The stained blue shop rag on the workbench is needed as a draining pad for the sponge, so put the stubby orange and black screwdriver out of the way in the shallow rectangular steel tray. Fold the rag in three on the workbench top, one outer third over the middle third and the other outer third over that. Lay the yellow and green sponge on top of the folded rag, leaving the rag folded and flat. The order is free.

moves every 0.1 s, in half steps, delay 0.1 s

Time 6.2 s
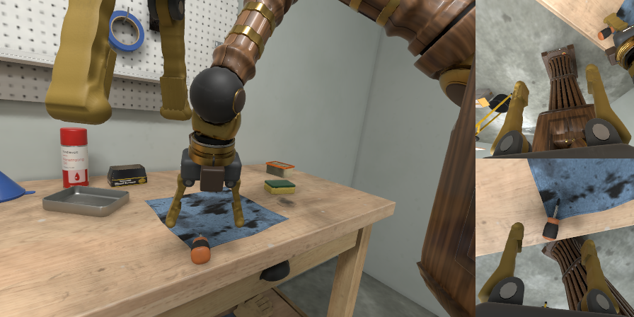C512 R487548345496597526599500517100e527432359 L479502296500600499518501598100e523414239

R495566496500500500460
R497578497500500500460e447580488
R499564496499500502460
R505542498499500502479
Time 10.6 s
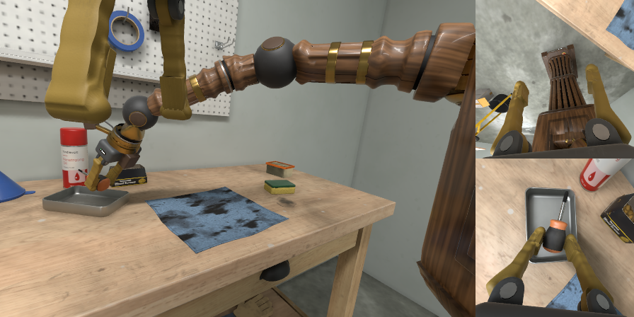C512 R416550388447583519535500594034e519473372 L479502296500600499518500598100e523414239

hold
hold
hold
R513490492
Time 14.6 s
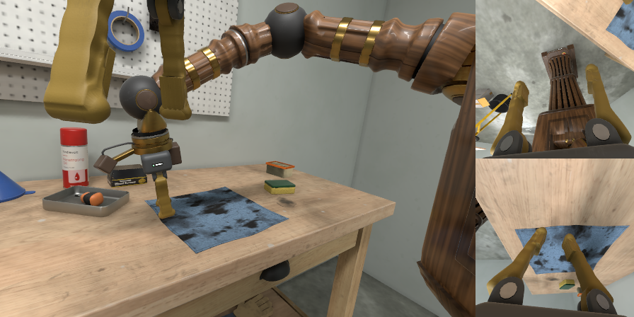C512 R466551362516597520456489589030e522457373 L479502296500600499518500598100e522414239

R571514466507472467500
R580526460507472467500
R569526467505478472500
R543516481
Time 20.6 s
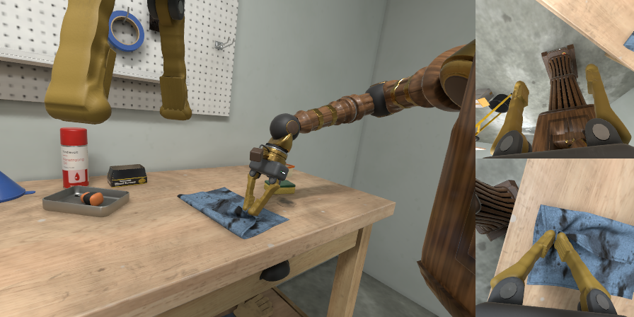C512 R509557379469591474435500576002e599482412 L479502296500600499518501598100e522414239

hold
hold
hold
hold
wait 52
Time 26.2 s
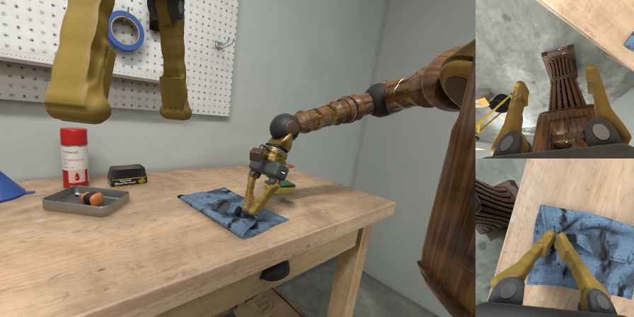C512 R509557379469591474435500576002e599482412 L479502296500600499518501598100e522414239

hold
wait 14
R508506496
R503518492500500500534
R503518492
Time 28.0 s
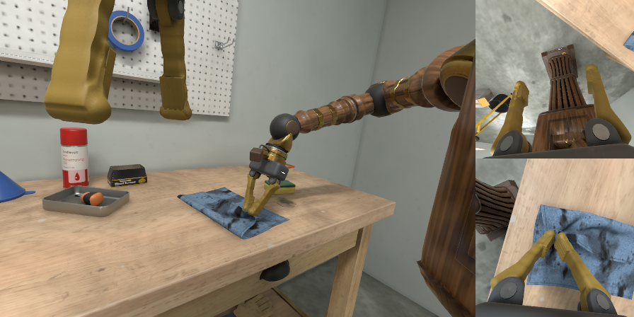C512 R509558378469591474435500576002e597479413 L479502296500600499518501598100e522414239

hold
hold
hold
hold
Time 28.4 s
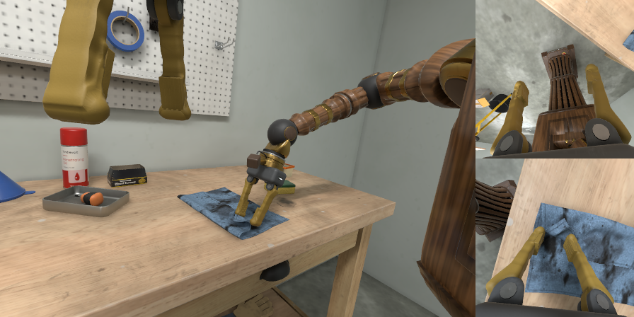C512 R508560377469591474435500576036e594477413 L479502296500600499518501598100e522414239

R510496501
R510500497
R512506491
R523506476
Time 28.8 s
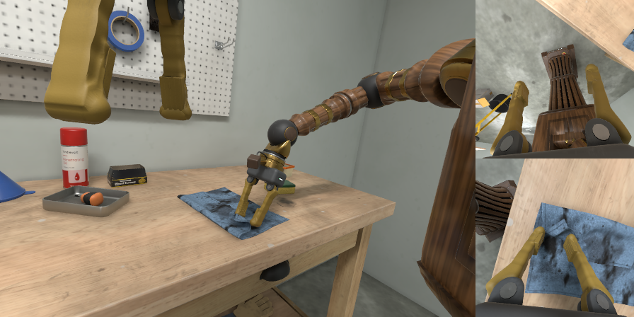C512 R508561377469591474435500576036e593476413 L479502296500600499518501598100e522414239

R538502464
R549498456
R554492455500502500494
R552466465
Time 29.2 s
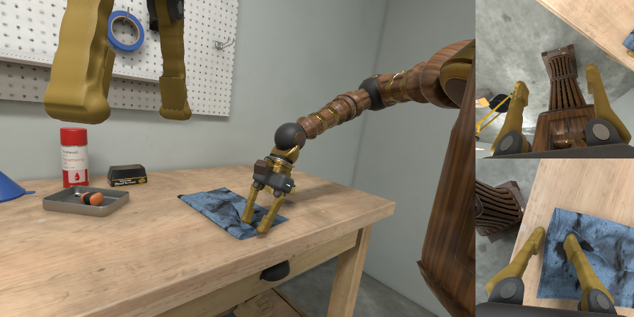C512 R513562370468591474435499576033e597480413 L479502296500600499518501598100e522414239

R546438482497500501500e554566485
R546432520497498503500
R555446562494498504500
R560470589494498504500
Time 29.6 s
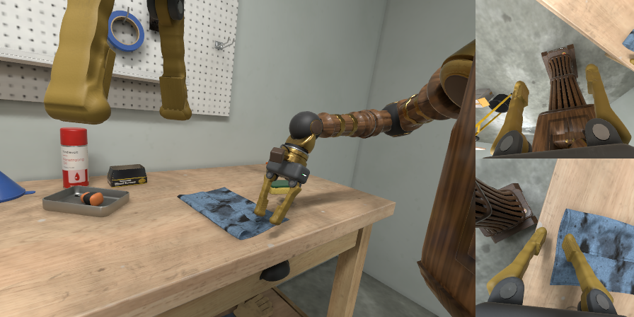C512 R520552372467591474436499577030e615499406 L479502296500600499518501598100e522414239

R562490602494498504500e552538465
R561512604494498504500e537526473
R557526596496498505500e521516482
R540524567497500503500e501504498
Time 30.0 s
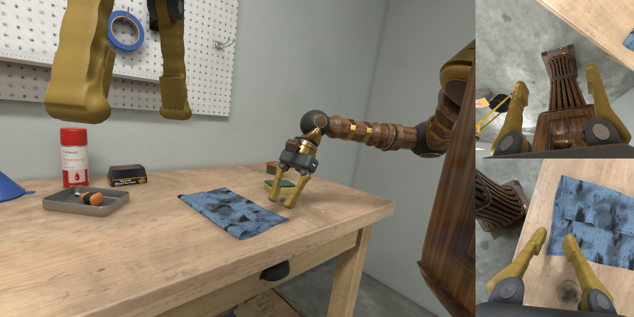C512 R529552387465589471436500577030e626506398 L479502296500600499518500598100e522414239

R522514535
hold
hold
hold
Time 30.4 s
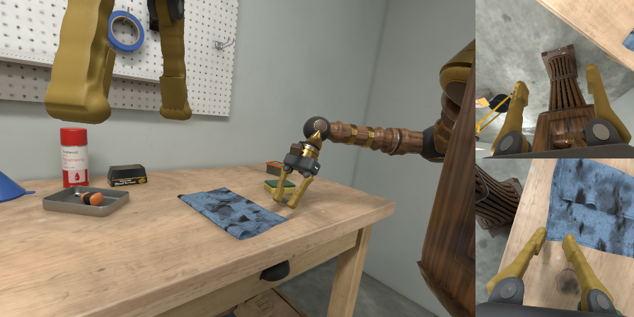C512 R532555394464588470436500577030e630508395 L479502296500600499518500598100e522414239

hold
R503522499
R504542501
R504552501
R504542501499500502491
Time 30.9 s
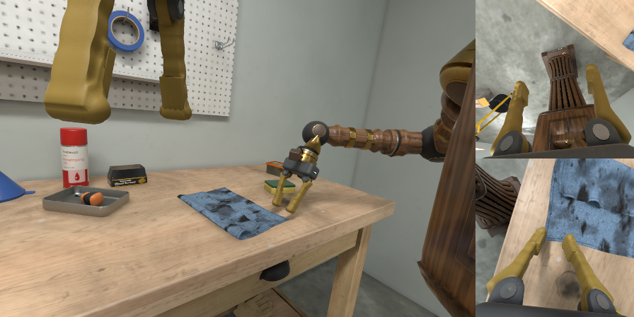C512 R532560394464588470436500577030e630507395 L479502296500600499518501598100e522414239

R502526501
R499510504500500500483
R498504506e462496525
R495504507500500500494
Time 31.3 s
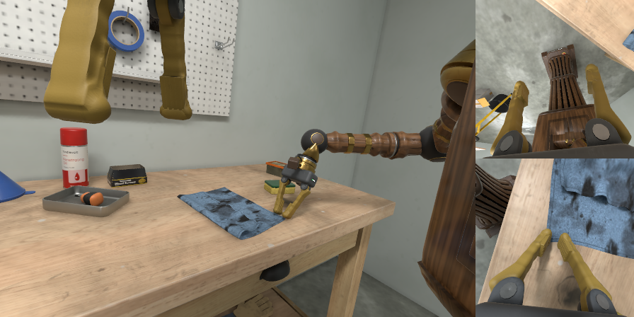C512 R532563395464588470436500577013e629507395 L479502295500600500518500598100e522414239

R495504507500498500494
R495502507499498502495
R495504507
R495502507
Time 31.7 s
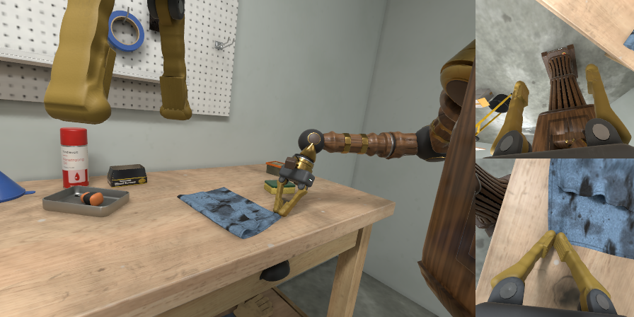C512 R530564396464588470435500576000e628508396 L479502296500600500518500598100e522414239

hold
hold
hold
hold
R504494495500500500516
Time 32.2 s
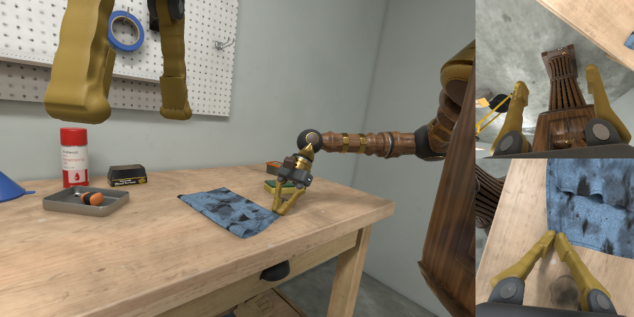C512 R530564397464588470435500576000e627507397 L479502296500600500518500598100e522414239

R505484491500500500530
R504468482
R503458473
R502464477
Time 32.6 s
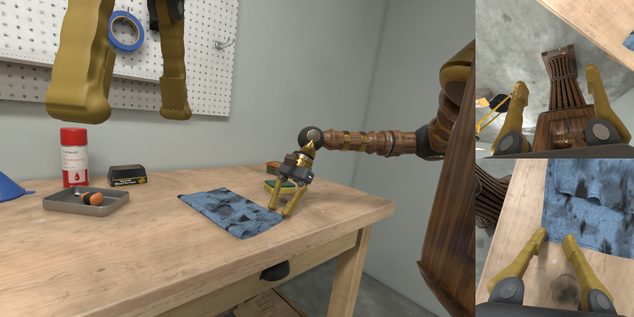C512 R530561396464588470436500576030e628507397 L479502296500600499518501598100e522414239

hold
hold
hold
hold
hold
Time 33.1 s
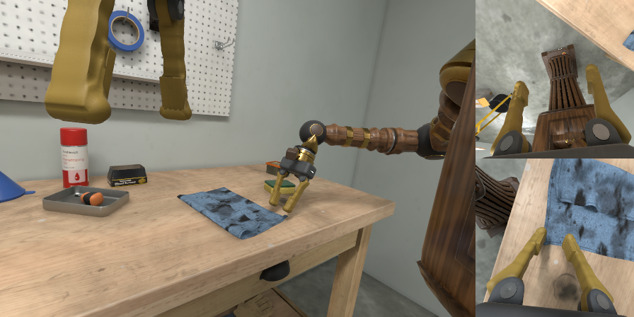C512 R530558394464588470436500576030e628506397 L479502296500600499518501598100e522414239

hold
R501514496e466498520
R499528496
R499534496
R501530496500500500491
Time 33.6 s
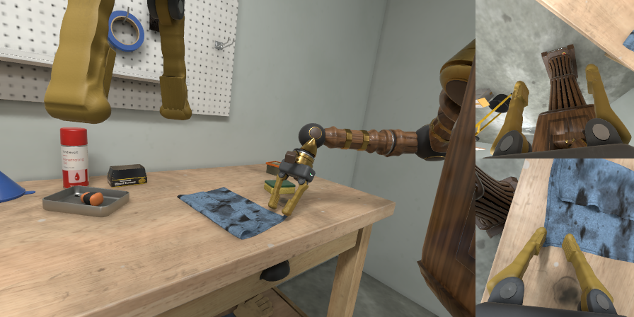C512 R529561393464588470436500576030e628507396 L479502296500600499518500598100e522414239

R500518500
R499508504500500500487
R498506506
R498506506498500499493
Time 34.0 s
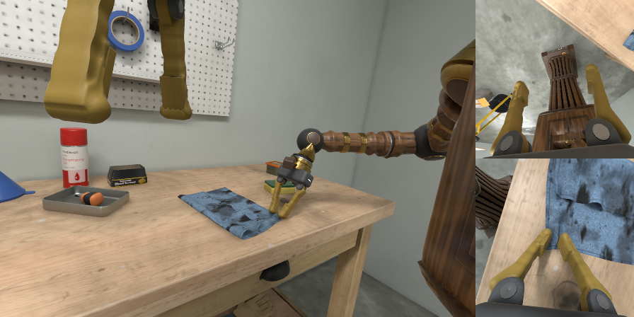C512 R529563394464588470436499576012e626507397 L479502296500600500518500598100e522414239

R498506506497500501494
R498504506497500501495
R496506505
R496506505
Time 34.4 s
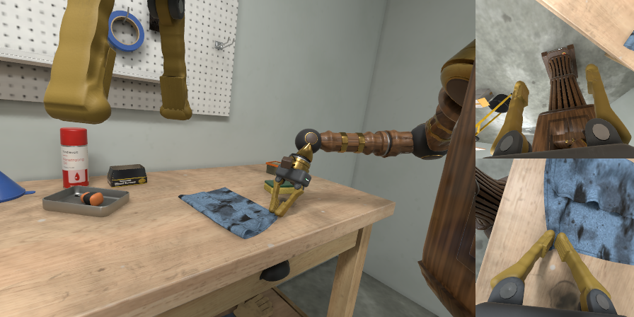C512 R528564395464588470436500577002e626507398 L479502295500600500518500598100e522414239

R499506504
hold
hold
hold
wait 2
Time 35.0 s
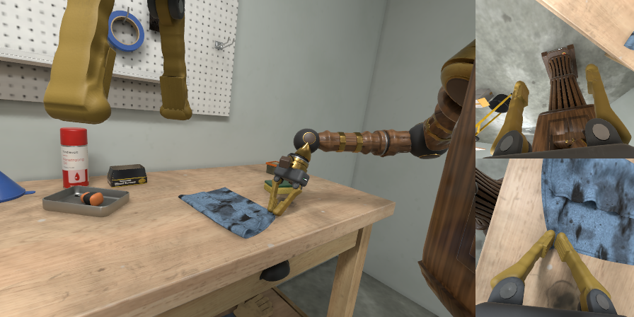C512 R527564396463588470436499577002e625506398 L479502295500600500518500598100e522414239

R487482489508500494500e450476535
R471458481518500490500e427450553
R452436473528500486500e400426567
R447430471533500484500e379392574
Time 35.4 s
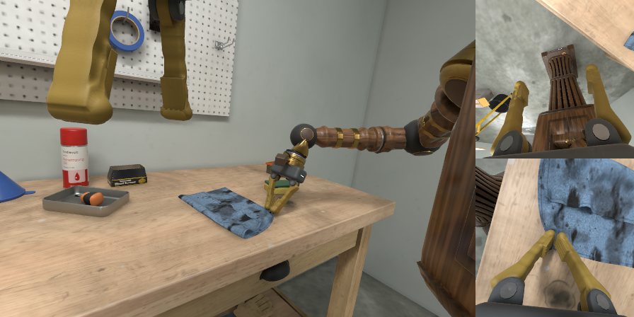C512 R524560395467591476436497577002e622505400 L479502296500600499518501598100e522414239

R442436473535502485500e351346575
R438446485538504483500e319298562
R429462486539506484500e281260532
R419474482541508485500e255268493
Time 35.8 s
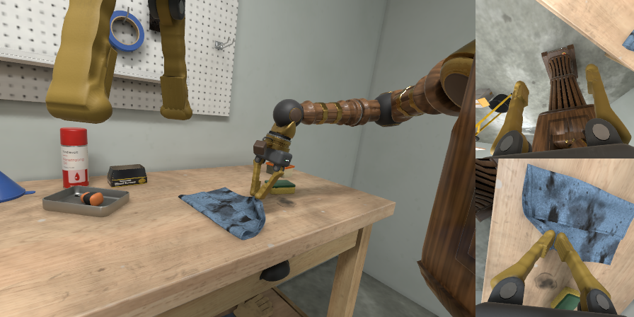C512 R512550391476597497436487576002e605488411 L479502296500600499518501598100e522414239

R417488477539508484500
R418504469536508481500
R427516462535508478500
R441522456534508476500
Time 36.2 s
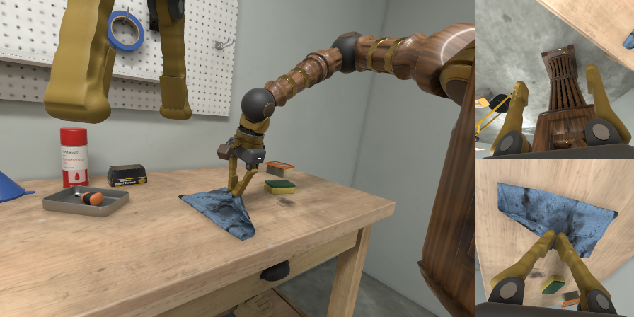C512 R496549388489596524438475575002e561452404 L479502296500600499518501598100e523414239

R468520451527508471500
R495518447518508468500
R519514452504506463500
R535510453494506462500
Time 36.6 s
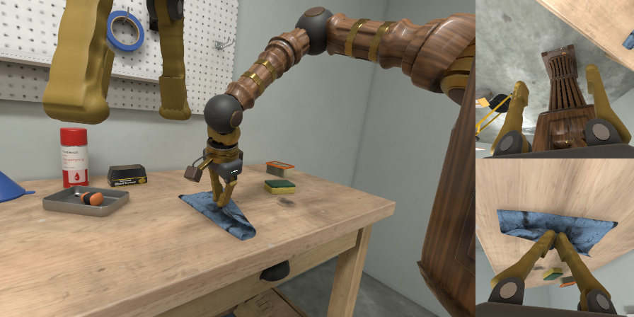C512 R492553380505593536438475574002e542450393 L478502296500600499518501598100e523414239

R542510453484504461500e452542473
R541510451482502462500
R532508464484500473500
hold
